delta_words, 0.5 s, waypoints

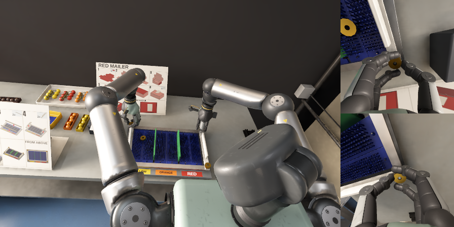R 260 764 711, 1 100 -8, 28 7 96, 21, tips 0 -15 143, 23 -2 139, 0 24 147, -23 -2 139. L -135 765 716, 0 100 -9, -96 3 27, 22, tips 0 16 143, 23 -5 142, 0 -24 147, -23 2 139. Base. Camera 806, 7 68 73, 99 -11 0

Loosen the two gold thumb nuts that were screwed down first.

R right 4 up 1 away 1 ccw 47 tipleft 4 close 15t500524487i500501502m500468488r500500501 L right 2 up 1 near 6 ccw 52 tipleft 5 close 16t500473486i500506499m500531488r500498501
